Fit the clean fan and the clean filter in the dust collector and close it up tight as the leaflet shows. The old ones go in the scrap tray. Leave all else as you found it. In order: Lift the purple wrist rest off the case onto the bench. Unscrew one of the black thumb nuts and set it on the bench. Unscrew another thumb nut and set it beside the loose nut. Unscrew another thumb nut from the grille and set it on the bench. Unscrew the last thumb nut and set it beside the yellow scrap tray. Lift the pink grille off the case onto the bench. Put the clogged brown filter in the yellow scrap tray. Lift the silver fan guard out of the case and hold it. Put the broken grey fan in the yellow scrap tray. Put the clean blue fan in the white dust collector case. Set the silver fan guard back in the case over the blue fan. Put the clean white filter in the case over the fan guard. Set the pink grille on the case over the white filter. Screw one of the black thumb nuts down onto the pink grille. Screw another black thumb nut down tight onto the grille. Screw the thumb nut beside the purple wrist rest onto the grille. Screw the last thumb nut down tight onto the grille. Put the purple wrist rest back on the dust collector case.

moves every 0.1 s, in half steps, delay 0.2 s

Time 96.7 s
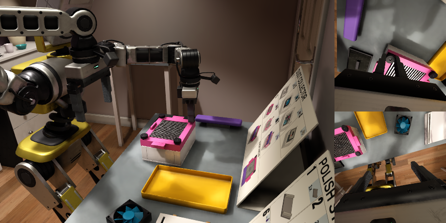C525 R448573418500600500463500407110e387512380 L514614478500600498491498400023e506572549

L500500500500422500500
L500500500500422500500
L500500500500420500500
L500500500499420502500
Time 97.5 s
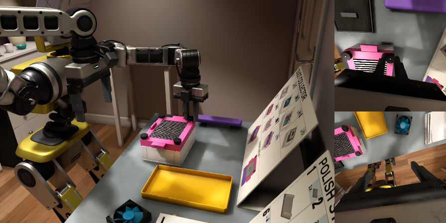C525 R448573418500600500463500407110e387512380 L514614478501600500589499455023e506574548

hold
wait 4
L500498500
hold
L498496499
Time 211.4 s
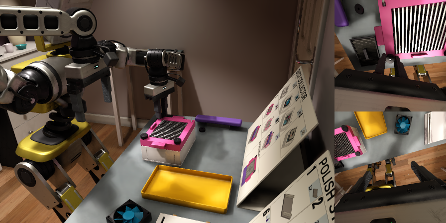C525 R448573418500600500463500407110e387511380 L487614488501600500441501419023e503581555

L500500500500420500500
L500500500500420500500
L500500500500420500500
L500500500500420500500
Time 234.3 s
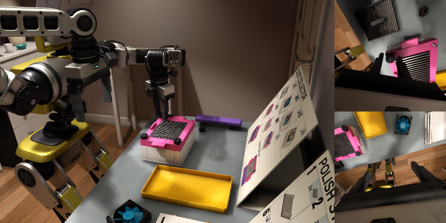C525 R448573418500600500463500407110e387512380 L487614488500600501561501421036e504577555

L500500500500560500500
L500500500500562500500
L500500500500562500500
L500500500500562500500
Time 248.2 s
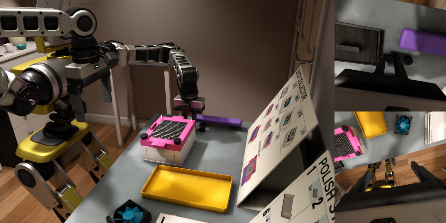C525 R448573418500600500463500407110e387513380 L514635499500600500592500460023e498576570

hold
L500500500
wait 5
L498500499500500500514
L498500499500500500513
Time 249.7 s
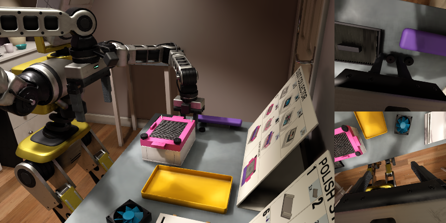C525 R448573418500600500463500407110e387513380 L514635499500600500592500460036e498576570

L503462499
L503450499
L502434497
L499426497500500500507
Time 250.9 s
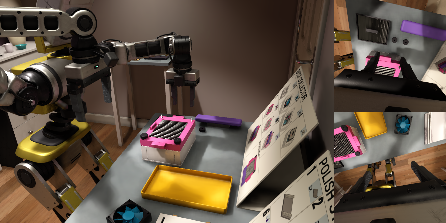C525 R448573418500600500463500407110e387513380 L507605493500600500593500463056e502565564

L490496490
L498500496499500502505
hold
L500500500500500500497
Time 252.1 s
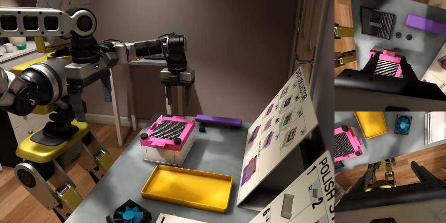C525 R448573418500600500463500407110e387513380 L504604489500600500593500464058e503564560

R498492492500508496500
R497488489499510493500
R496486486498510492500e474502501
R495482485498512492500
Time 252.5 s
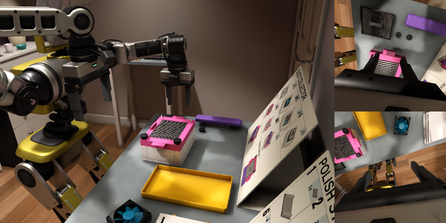C525 R448572417502600500459501409110e385513379 L504604489500600500593500464058e503564560

R495480485500516491500
R494480483501518489500e463510500
R490478481501518487500
R488476481501520487500e458514501
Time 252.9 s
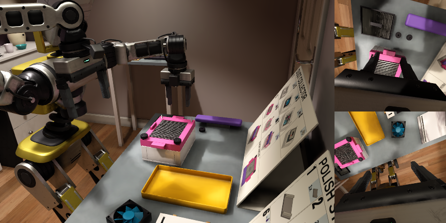C525 R447568414509600499451503413110e379514379 L504604489500600500593500464058e503564560

R488476481502520485500
R488474481503522483500e457520499
R486474480503522483500
R485474482505522482500e457528499
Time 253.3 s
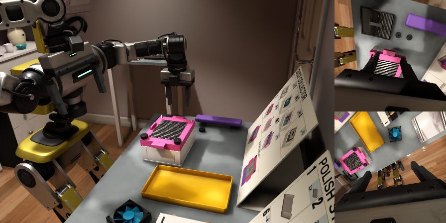C525 R445563409519598498439510421110e370518379 L504604489500600500593500464058e503564560

R484474484506522481500
R481472485508524482500e458536497
R481474485509524480500
R483476486509522480500e466544492
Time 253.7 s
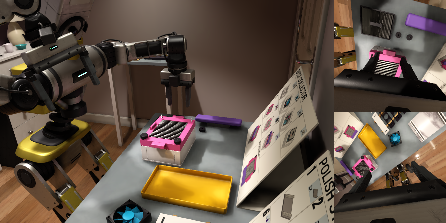C525 R441557406533595497429522433110e360525378 L504604489500600500593500464058e503564560

R484478488512520479500
R483476490512520479500e474548492
R483478493514518480500 Le500494500
R484478496515516478500e485548489
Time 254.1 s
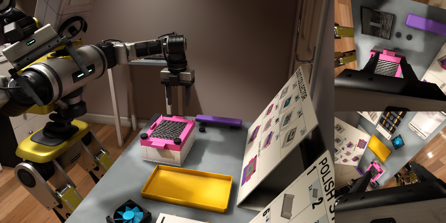C525 R437551403547588498424539448110e353535376 L504604489500600500593500464058e503564560

R488480498515514478500
R488480500514514480500
R489480503514512480500e504544484
R490480506514510480500
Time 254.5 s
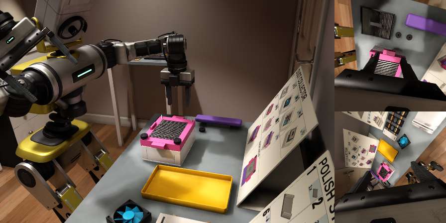C525 R434547401561580500426556463110e350546373 L504604489500600500593500464058e503563560

R491480508514508480500
R492480509513506482500e525536480
R493480512512506484500e530528480
R496480516512506484500e530522480
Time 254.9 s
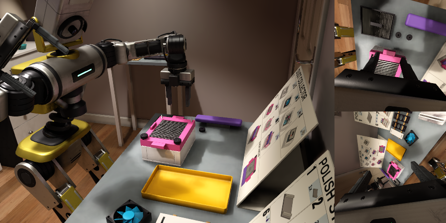C525 R432542403572569503433570476110e352555369 L504604489500600500593500464058e503563560

R495478518510504483500e534516480
R495476520509502484500e538508482
R495478520508502486500e537500484
R494478522505502487500e536494486
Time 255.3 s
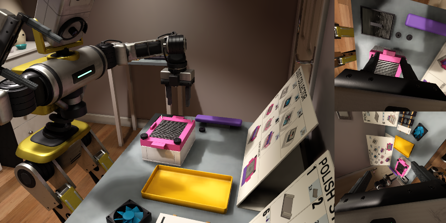C525 R430537406581559505443580484110e359561365 L504604489500600500593500464058e503564560

R496478523502502488500e556488483
R518492524506494501500e562480484
R552516522508484523500e562474487
R571532524506478538500e578470489
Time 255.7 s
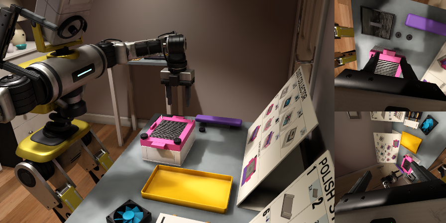C525 R429532411587550506451587489110e368559361 L504604489500600500593500464058e503563560

R574540528504478541500
R570546531501482539500e589472498
R564552534499486538500
R555556533495488536500e576476509
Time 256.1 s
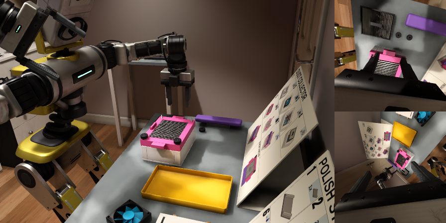C525 R443538416571568520434574485110e386553359 L504604489500600500593500464058e503564560

R550560533494488535500e570478514
R544558532490490534500
R538558531489492531500e567482520
R532558529489492528500
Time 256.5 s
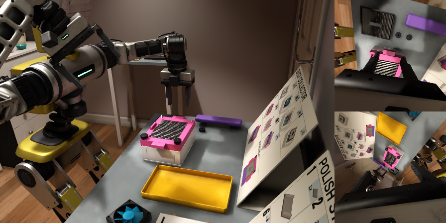C525 R455550423546585524418551475110e403548360 L504604489500600500593500464058e503563560

R525554525488492525500e552484522
R522554522486494524500
R517550519485496522500e543486525
R513546517487496518500
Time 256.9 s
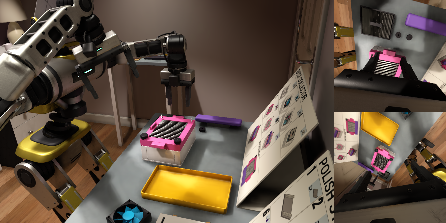C525 R463563430524595518410529466110e417545365 L504604489500600500593500464058e503563560

R511540513487496515500e532490521
R508536509488498514500
R507530508490498510500
R503526506492498509500e520496514
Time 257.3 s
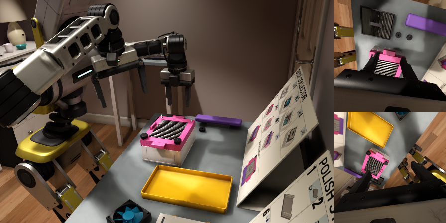C525 R466573433509599508409511461110e426542370 L504604489500600500593500464058e503564560

R502522504493498508500
R502514504495498504500
R502510501496500502500
hold
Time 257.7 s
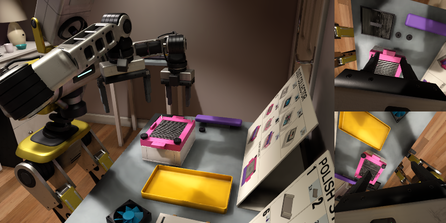C525 R467579435501600502409502460110e431541373 L504604489500600500593500464058e503563560

hold
hold
R501502503500504500496
R502506505500510500489
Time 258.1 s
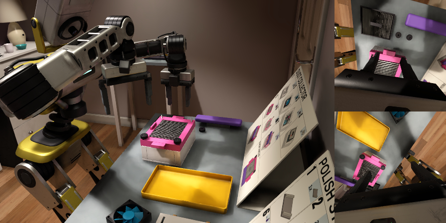C525 R467580435500600500409500460110e432542374 L504604489500600500593500464058e503564560

R504510509500516500500
R505514512500522500490
R505520515500528500500e505494507
R505522515500532500489
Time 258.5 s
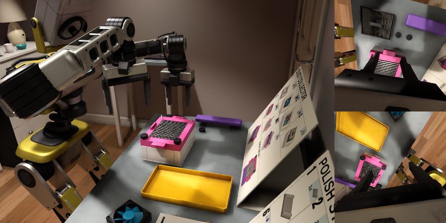C525 R468581436500600500406500466099e433542375 L504604489500600500593500464058e503564560

R505520515500534500500
R506520517500536500490
R506522517500536500500
R505522516500534500489
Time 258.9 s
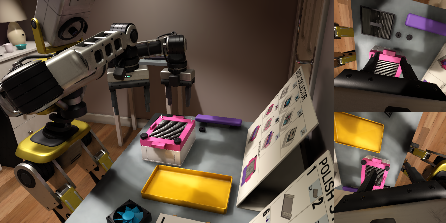C525 R469586439500600500401500489078e434541376 L504604489500600500593500464058e503564560

R505522516500534500500
R506522517501534498489
R506522517501534498500
R505522516500534500490
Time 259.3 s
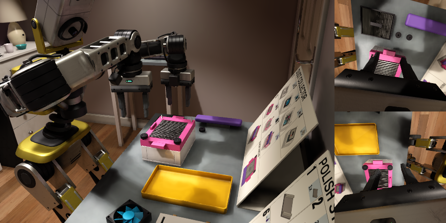C525 R470591443500600499401500516057e437541379 L504604489500600500593500464058e503564560

R505522515502534501500
R508522514502536501500
R507522516500536500500e513494514
R509522517498534499500
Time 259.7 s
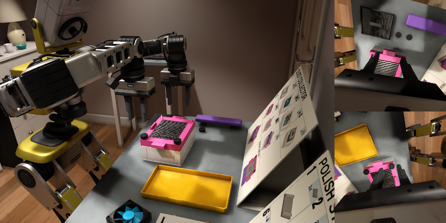C525 R471596446500600500409500541036e440541381 L504604489500600500593500464058e503564560

R507528516501534498500
R505536515500532500500
R502540513500528500500
R500542512500522500500
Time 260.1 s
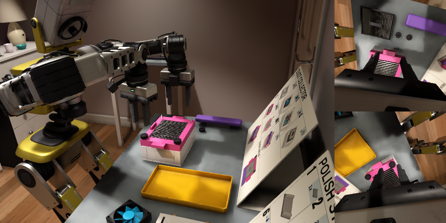C525 R473601450500600500423500564036e443541384 L504604489500600500593500464058e503564560

R501536507500516500500
R501526503501510498500
R500512500
R500504500500502500500
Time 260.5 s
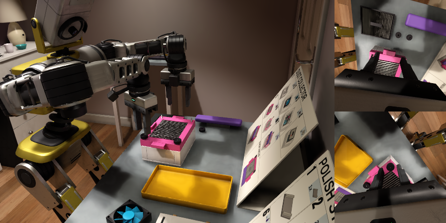C525 R474610452500600500435500576036e446544386 L504604489500600500593500464058e503564560

hold
hold
R500502500
R501504498
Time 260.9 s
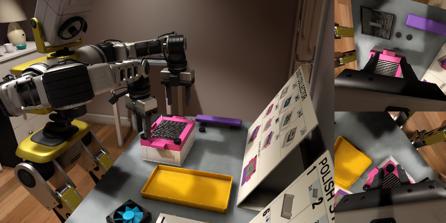C525 R474611452500600500437500578036e447545386 L504604489500600500593500464058e503564560

R501506498
R500508500
R500510500
R500510500
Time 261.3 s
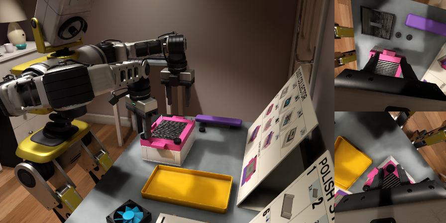C525 R474612452500600500437500578036e447545386 L504604489500600500593500464058e503564560

R500508500
R500506500
R500504500
hold
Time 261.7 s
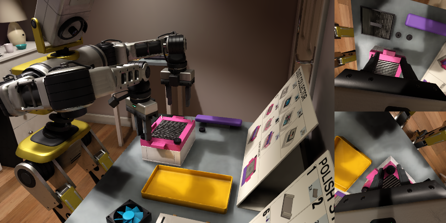C525 R474614452500600500437500578036e447546386 L504604489500600500593500464058e503564560

hold
R500500500500500500496
hold
R500500500500500500496
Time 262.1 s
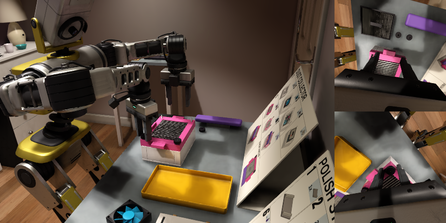C525 R474615452500600500437500578036e447546386 L504604489500600500593500464058e503564560

R500500500500500500496
R500500500500500500496
R500500500500500500496
R500500500500500500496
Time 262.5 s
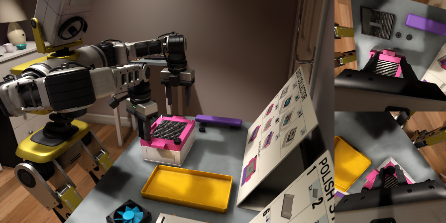C525 R474615452500600500437500578028e447546386 L504604489500600500593500464058e503564560

R500500500500500500496
hold
R500500500500500500496
hold
hold
R500500500500500500505
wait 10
R500500500500492500500
R500500500500480500500
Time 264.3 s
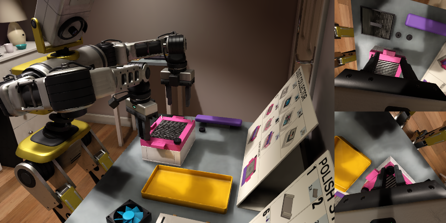C525 R474615452500600500437500578022e447546386 L504604489500600500593500464058e503564560

R500500500500472500500
R500500500500470500500
R500500500500470500500
R500500500500470500500
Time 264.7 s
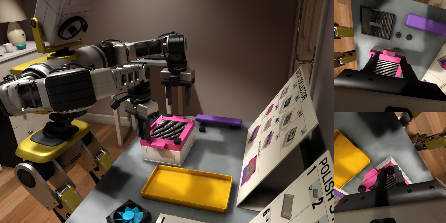C525 R474615452500600500428500569022e447547386 L504604489500600500593500464058e503564560

R500500500500468500500
R500500500500468500500
R500500500500470500500
R500500500500470500500
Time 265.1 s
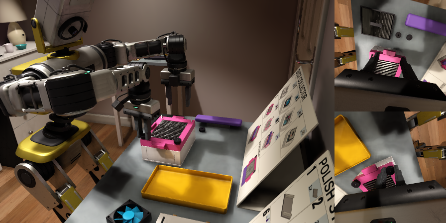C525 R474615452500600500414500551022e448548386 L504604489500600500593500464058e503564560

R500500500500470500500
R500500500500470500500
R500500500500470500500
R500500500500470500500
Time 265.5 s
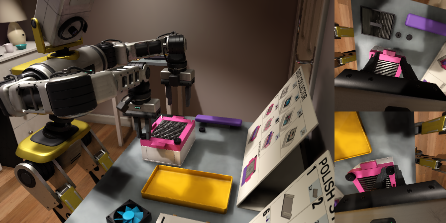C525 R474615452500600500404500530022e448549386 L504604489500600500593500464058e503564560

R500500500500468500500
R500500500500468500500
R500500500500470500500
R500500500500470500500
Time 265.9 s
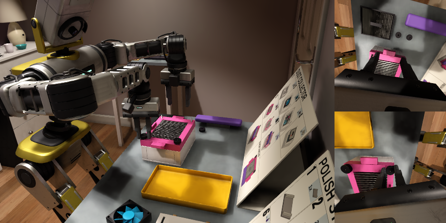C525 R474615452500600500400500506022e448550385 L504604489500600500593500464058e503564560

R500500500500476500500
hold
hold
hold
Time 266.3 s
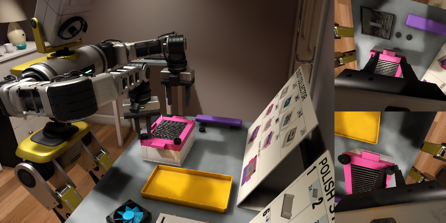C525 R474615452500600500401500487022e448551385 L504604489500600500593500464058e503564560

R500500500500484500500
R500500500500454500500
R500500500500434500500
R500500500500426500500
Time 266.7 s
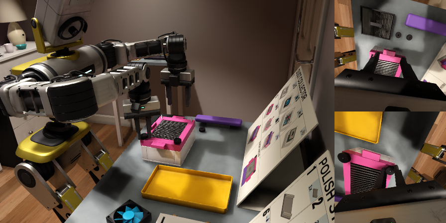C525 R474615452500600500402500480022e448551385 L504604489500600500593500464058e503564560

R500500500500426500500
R500500500500426500500
R500500500500426500500
R500500500500426500500
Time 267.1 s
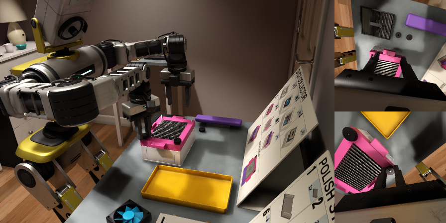C525 R474615452500600500426500433022e448553385 L504604489500600500593500464058e503564560

R500500500500426500500
R500500500500426500500
R500500500500426500500
R500500500500426500500
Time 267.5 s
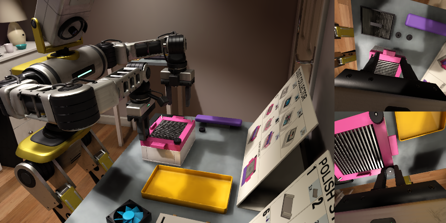C525 R474615452500600500473500404022e448556385 L504604489500600500593500464058e503564560

R500500500500426500500
R500500500500426500500
R500500500500426500500
R500500500500444500500
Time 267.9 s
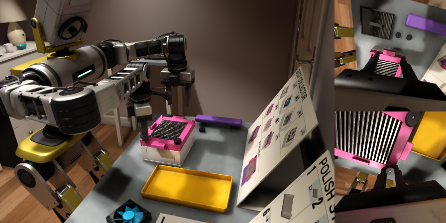C525 R474615452500600500528500404022e449557385 L504604489500600500593500464058e503564560

R500500500500474500500
hold
hold
hold
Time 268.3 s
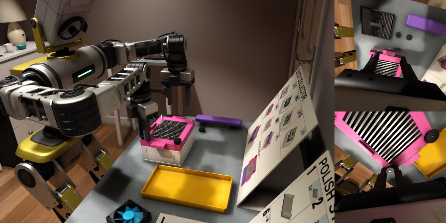C525 R474615452500600500563500422022e449559385 L504604489500600500593500464058e503564560

hold
R500498500
hold
R500500500
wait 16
R500500500500500500515
R500500500500500500514
hold
hold
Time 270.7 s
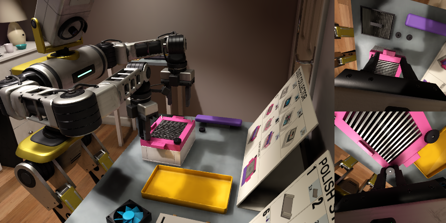C525 R474615452500600500563500422036e449559385 L504604489500600500593500464058e503564560

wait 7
R500500500500508500500
R500500500500530500500
R500500500500552500500
R500500500500560500500
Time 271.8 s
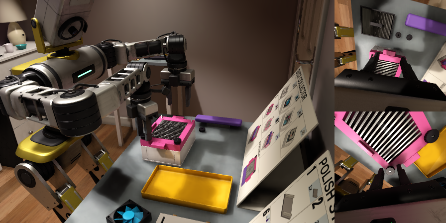C525 R474615452500600500561500421036e449559385 L504604489500600500593500464058e503564560

R500500500500562500500
R500500500500562500500
R498500499500562500500
R498500499500560500500
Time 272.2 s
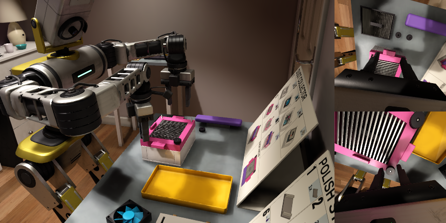C525 R474615452500600500523500403036e449558385 L504604489500600500593500464058e503564560

R500500500500560500500
R500500500500562500500
R500500500500562500500
R500500500500562500500
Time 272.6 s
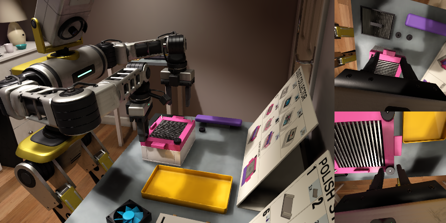C525 R474615452500600500477500403036e449558385 L504604489500600500593500464058e503564560

R500500500500562500500
R500500500500560500500
R500500500500560500500
R500500500500562500500
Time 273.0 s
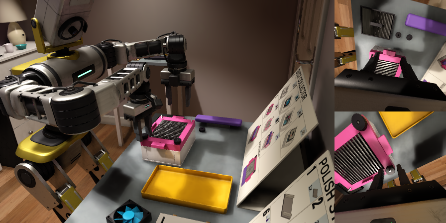C525 R474615452500600500435500424036e449557385 L504604489500600500593500464058e503564560

R500500500500562500500
R500500500500560500500
R500500500500560500500
R500500500500562500500
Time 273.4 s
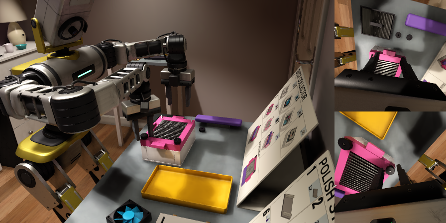C525 R474615452500600500408500461036e448556385 L504604489500600500593500464058e503564560

R500500500500562500500
R500500500500562500500
R500500500500560500500
R501500498500560500500
